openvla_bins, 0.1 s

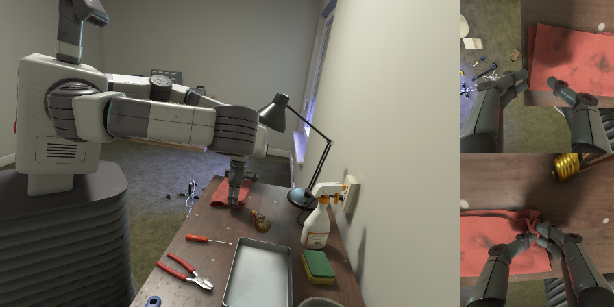R 14 192 959, -9 95 30, -21 28 -94, 0, tips 0 -10 146, 12 6 147, -12 5 147. L 26 73 1163, -2 94 33, -22 32 -92, 30, tips 0 24 145, 12 -23 147, -12 -23 147. Camera 1297, 9 -93 -35

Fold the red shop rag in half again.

129 126 127 129 128 127 0 128 128 128 128 128 128 128 128 128 128 128 128 128 128 128 61 128 128 128 128 128 128 128 128 128
